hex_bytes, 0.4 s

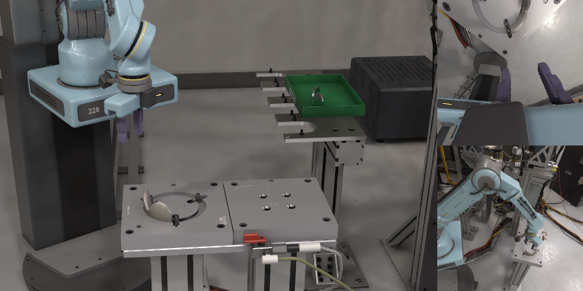R -168 588 1365, 0 100 0, -49 -1 -87, 43. Base. Camera 1508, 0 42 91, 100 0 0

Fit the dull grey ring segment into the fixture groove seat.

7007797AB800800800675800800800
